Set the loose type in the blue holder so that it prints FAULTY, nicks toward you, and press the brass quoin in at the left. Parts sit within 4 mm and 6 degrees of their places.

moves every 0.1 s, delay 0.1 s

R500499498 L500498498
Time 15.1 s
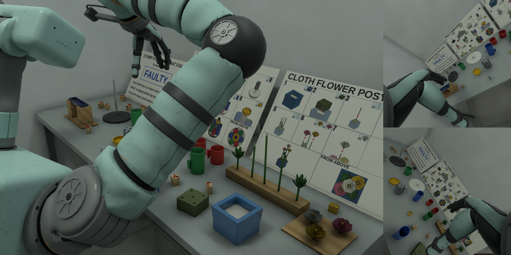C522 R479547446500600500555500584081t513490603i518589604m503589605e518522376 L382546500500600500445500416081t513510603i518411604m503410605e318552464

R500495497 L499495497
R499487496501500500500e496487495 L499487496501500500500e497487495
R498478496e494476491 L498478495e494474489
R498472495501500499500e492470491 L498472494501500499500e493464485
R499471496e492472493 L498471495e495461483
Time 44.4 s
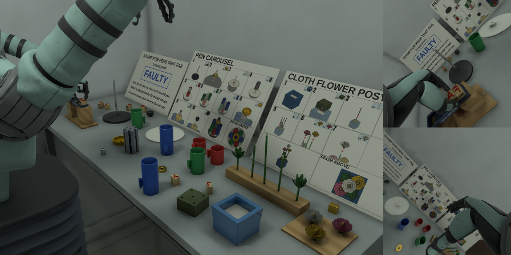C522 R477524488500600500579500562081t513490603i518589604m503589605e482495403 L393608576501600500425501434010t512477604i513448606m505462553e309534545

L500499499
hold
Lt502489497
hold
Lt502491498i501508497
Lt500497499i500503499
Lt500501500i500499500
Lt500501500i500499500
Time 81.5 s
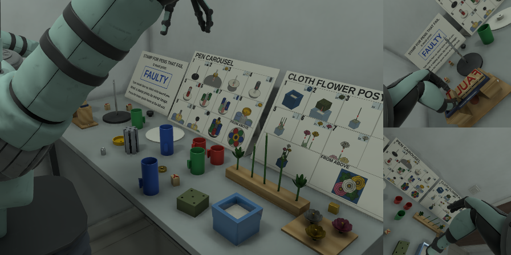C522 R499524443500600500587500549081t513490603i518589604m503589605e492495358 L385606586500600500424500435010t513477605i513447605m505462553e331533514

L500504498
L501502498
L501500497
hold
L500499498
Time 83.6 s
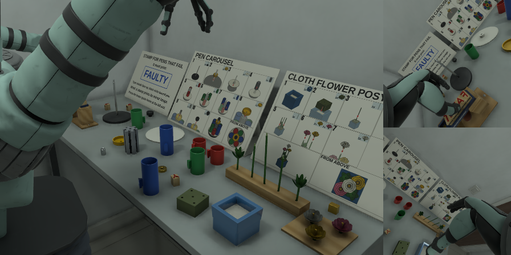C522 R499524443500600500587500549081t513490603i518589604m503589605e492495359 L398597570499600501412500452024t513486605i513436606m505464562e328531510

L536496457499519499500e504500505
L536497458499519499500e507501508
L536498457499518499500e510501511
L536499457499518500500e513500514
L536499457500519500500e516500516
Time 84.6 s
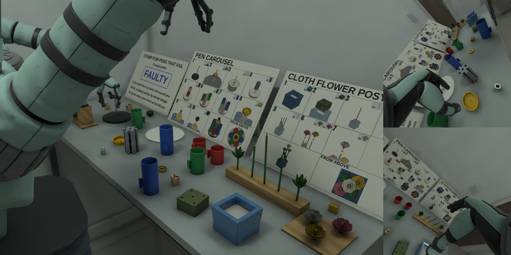C522 R499524443500600500587500549081t513490603i518589604m503589605e492495359 L437597525499600500402499519024t513486605i513436606m505463562e345531525

L536501457500518499500
L536502457499518499500
L535502458499518499500e551501517
L535502458500518499500
L535503457500518500500
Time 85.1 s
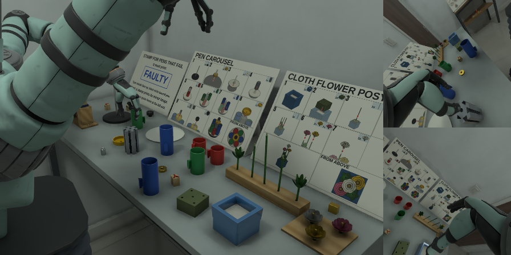C522 R499524443500600500587500549081t513490603i518589604m503589605e492495359 L457599503500600500414500551024t513486605i513436606m505463562e371532535

L535504457500518500500
L535505458500518499500
L535507458499518499500
L535509458499517499500e560509490
L535511459500517499500e559512485
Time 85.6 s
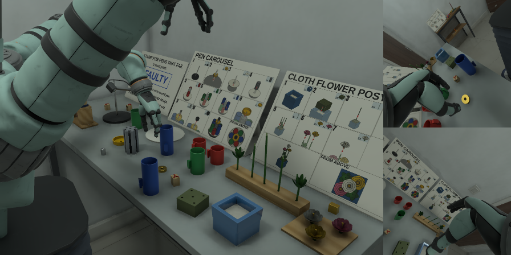C522 R500524443500600500587500549081t513490603i518589604m503589605e492495359 L478603478499600500439499579024t513486605i513436606m505463562e404536534

L534514460500517499500
L531519462500516499500
L525523470500513499500
L517526480500508499500
L509522490500504499500
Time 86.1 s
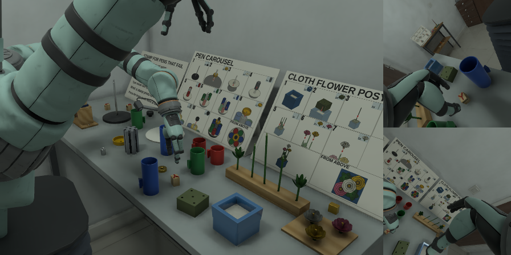C522 R500524443500600500587500549081t513490603i518589604m503589605e492495358 L492616462499600500459499591024t513486605i513436606m505463562e428547524

L503517497
L500509499500500499500
hold
hold
hold
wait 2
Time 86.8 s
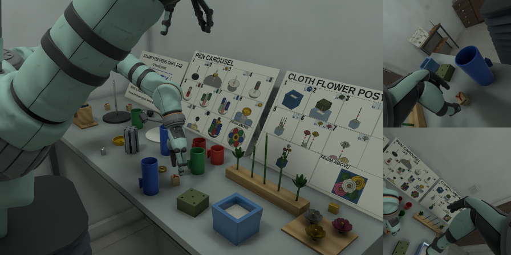C522 R500524443500600500587500549081t513490603i518589604m503589605e492495358 L492619461500600500460500591024t513486605i513436606m505463562e429550523

L498499501
hold
hold
hold
L498501499
L496504499
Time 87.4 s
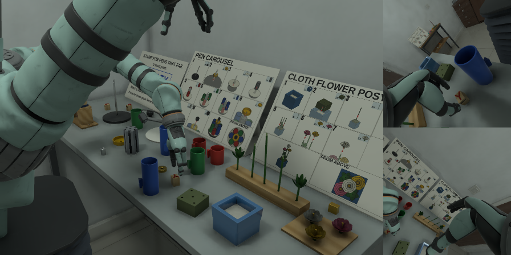C522 R500524443500600500587500549081t513490603i518589604m503589605e492495358 L492620462500600500460500591024t513486605i513436606m505463562e429550523

L495507499
L496509499
L497509499
L498508500
L499506500
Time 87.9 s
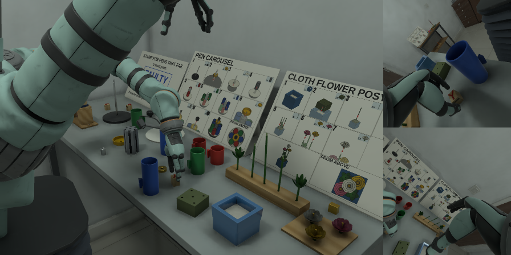C522 R500524443500600500587500549081t513490603i518589604m503589605e492495358 L490625462500600500460500591024t513486605i513436606m505463562e429553524

L499504499
hold
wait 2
Lt500494500i500505500
L499499500500499500500
Li500506500
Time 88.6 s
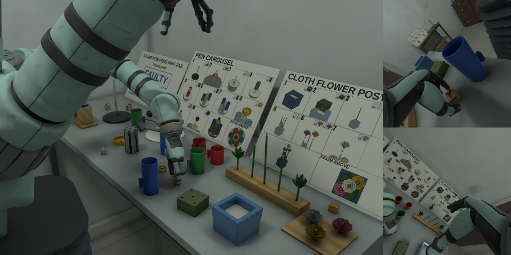C522 R500524443500600500587500549081t513490603i518589604m503589605e492495358 L490626462500600500459500591021t513484605i513438606m505463562e429554523

Lt500495500i500506500
L499498499t500495500i500506500
Lt500495500i500506500
Lt500495500i500506500
Lt500499499i500503499
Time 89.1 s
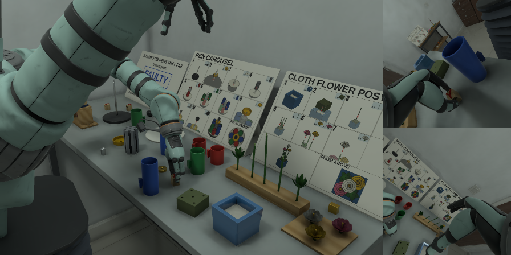C522 R500524443500600500587500549081t513490603i518589604m503589605e492495358 L490626462500600500459500591011t513477605i513445606m505463562e429554523

Lt500495498i500506498
L499498499t500490497i501510496m500500497
L499493499t501488497i502510497
L498486500i502510497
L496477503500499500500m500500497
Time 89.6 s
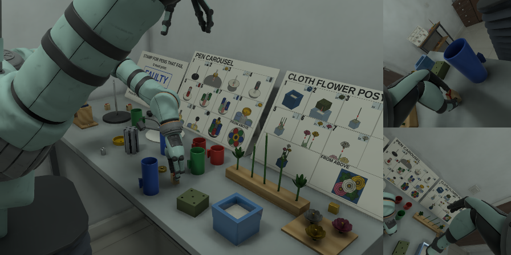C522 R500524443500600500587500549081t513490603i518589604m503589605e492495358 L490624462500600500459500591009t513477604i514447605m505463559e429552524

L492469508500497500500
L484465517500493500500m500500497
L477465525500489500500
L472469531500487500500
L468474535500486500500m500500498
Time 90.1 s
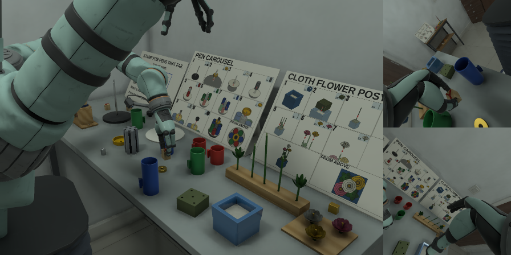C522 R500524443500600500587500549081t513490603i518589604m503589605e492495358 L481607473501600500445500584009t513477604i514447605m505463556e413539532

L466479538500484501500
L466483539500484501500
L466486539500484501500m500499498
L465488539500483501500
L465490539500483501500
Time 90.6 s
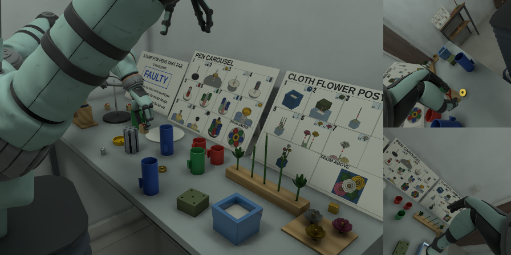C522 R499524443500600500587500549081t513490603i518589604m503589605e492495358 L463598494501600500422501563010t513477604i514447605m505462553e381533536

L464491539500483501500
L464492540500483501500
L465493540500483501500
L464495540500483501500
L464495540501483501500
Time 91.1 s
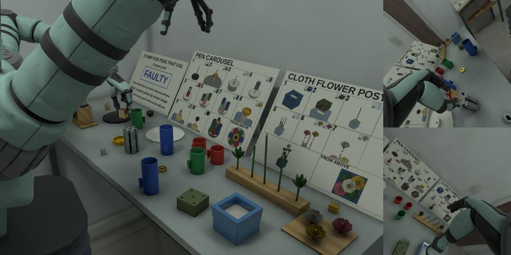C522 R499524443500600500587500549081t513490603i518589604m503589605e492495359 L444595516501600499407501536010t513477604i514447605m505462553e352531529

L464495540501483501500e465502480
L465495540500483501500
L465496540500483501500
L464497540501483501500
L464498540501483500500
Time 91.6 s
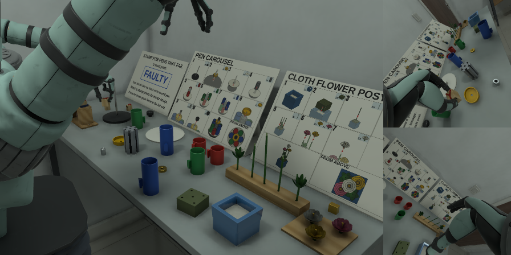C522 R499524443500600500587500549081t513490603i518589604m503589605e492495359 L422593541500600500400500501010t513477604i514447605m505462553e335531517

L464497540501483500500
L464497540501483501500e488502488
L465498540500483501500e492503492
L465499540500483501500e494502494
L464499540501482501500
